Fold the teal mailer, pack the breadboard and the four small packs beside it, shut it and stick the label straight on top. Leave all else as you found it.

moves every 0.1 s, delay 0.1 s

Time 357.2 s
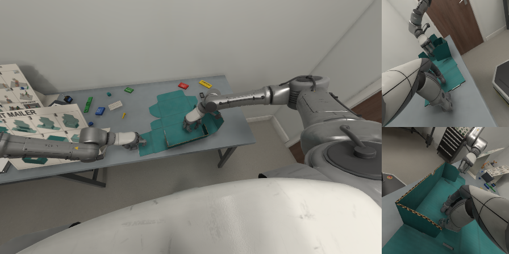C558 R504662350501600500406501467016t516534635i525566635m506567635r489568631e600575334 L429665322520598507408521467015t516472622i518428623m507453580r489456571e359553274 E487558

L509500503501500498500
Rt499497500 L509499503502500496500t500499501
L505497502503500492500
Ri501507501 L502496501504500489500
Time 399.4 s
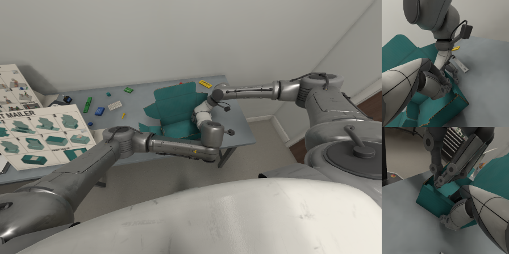C558 R515660359500600499406500466004t518543632i526563635m507564635r489564630e605572331 L517641341496598521518521404000t519450632i526444636m505451632r489445632e435604299 E487558

Rt494509497r500499500 Lt503474486
Rt494508497i499493498m500498499 Lt503473486
Rt495508497 Lt503473486
Rt495507498i499494498 L498501499501502500500t503474486
Rt495507498 L496505499501506500500t503474485
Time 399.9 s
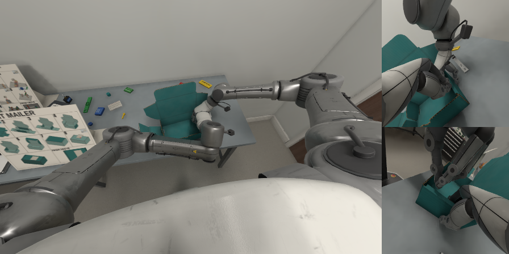C558 R515660359500600499406500466005t517542633i525563636m507564635r489564630e605572331 L517641341496598521518521404000t519449632i525443636m505451632r489445632e435604299 E487558

Rt495507498 L495507499500506499500t503474485
Rt495508497 L496507499t503474485
Rt495508497 L498507498t503474486
Rt495508498 L499508498t503474486
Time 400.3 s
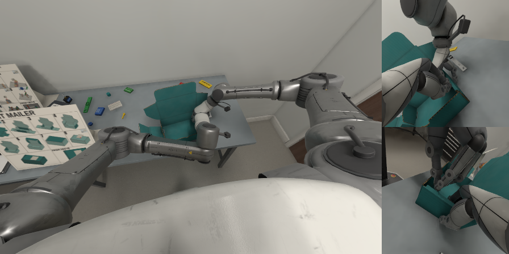C558 R516660359500600499406500466006t517542633i525563636m507564635r489564630e605572331 L516644341498598521512521403000t519449632i525443636m505451631r489445632e431604298 E487558

Rt495507498 L498511498t503474486
Rt495508498 L498514499499500501500t503474486
Rt495508497 L498515499t503474486
Rt495509497r499500500 Lt503474486
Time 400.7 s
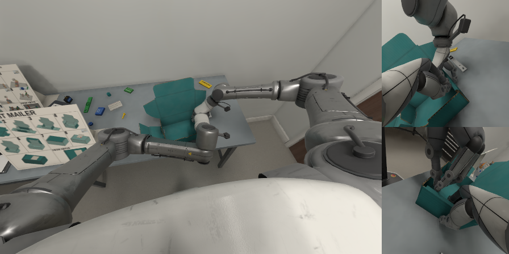C558 R516660359500600499406500466006t517541634i525563636m507564635r489564630e605572331 L516644342499597523512523403000t519449632i525443636m505451631r489445632e431605298 E487558

Rt495509497 Lt503474485
Rt495509497 Lt503474485
Rt496508497m500498500 Lt503474486
Rt496506498i500496499m500499500 L498514499t503474486
Rt497505499r501501500 L498515499t503474486
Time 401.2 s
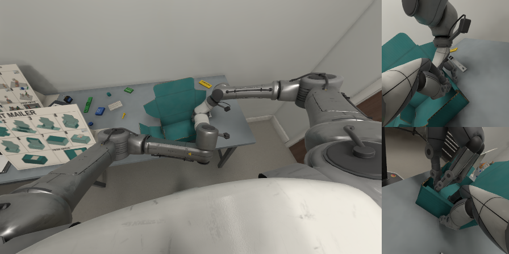C558 R516660360500600499406500466006t517541634i525563636m507564635r488564631e605572332 L516644342499597523512523404000t519449632i525443636m505451631r489445632e431605298 E487558

Rt499502499i500498499r500501500 Lt503474486
Rt500501500i499500500m500500499r500499500 L498516499t503474485
Rt500500499r499500500 Lt503474485
Ri500501500m500501500r500501500 L498517499t503474486e501500500
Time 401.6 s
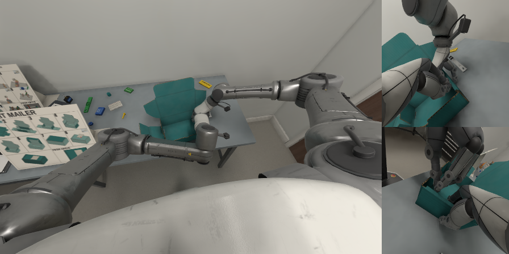C558 R516660360500600499406500466007t517540634i525563636m507564635r488564631e605572332 L516644342500597524512524404000t519449632i525443636m505451631r489445632e431606298 E487558

Rt500500499r500501500 Lt503474486
Rr500499500 Lt503474486
Rt500501500 L498517499t503474486
Lt503474485
Lt503474485
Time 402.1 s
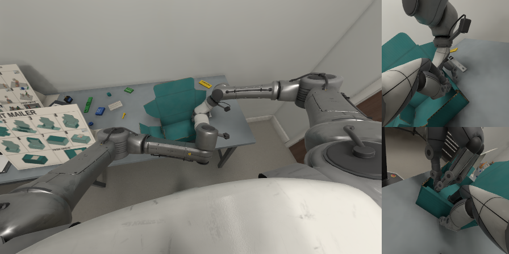C558 R516660360500600499406500466009t517539633i525564636m507564635r488564631e605572332 L516644343500597524512524404000t519449632i525443636m505451631r489445632e431605299 E487558

Lt503474486
Rt500501500 Lt503474486
Lt503474486
Lt503474486
Lt503474485
Lt503474485
R500501501t500502500 Lt503474486
Lt503474486
Lt503474486
Lt503474486
Lt503474485
L498516499t502478489i496520491m501502500
L498511499t501483492i497517493m501500501
